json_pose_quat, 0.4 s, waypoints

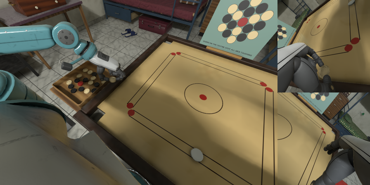R 527 -211 870, 0 0 -100, 100 0 0, 96, tips 15 -12 123, 21 106 124, 4 106 125. L 395 355 772, 0 0 -100, -71 71 0, 15, tips 17 -26 106, 17 -67 108, 6 -44 65. Camera 223 49 1141, 44 40 -81, 67 -74 0
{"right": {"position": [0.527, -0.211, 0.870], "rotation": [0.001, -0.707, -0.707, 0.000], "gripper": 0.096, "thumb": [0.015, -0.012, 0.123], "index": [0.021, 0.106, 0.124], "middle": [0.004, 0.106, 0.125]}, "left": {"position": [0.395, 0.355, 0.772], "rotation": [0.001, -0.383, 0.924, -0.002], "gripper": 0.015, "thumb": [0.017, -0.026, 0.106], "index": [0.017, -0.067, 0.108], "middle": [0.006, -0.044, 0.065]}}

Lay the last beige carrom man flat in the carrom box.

{"right": {"position": [0.526, -0.212, 0.870], "rotation": [0.000, -0.707, -0.707, 0.000]}, "left": {"position": [0.283, 0.478, 0.743], "rotation": [-0.001, -0.342, 0.940, -0.001], "gripper": 0.000, "thumb": [0.017, -0.028, 0.105], "index": [0.018, -0.062, 0.106], "middle": [0.006, -0.044, 0.066]}}
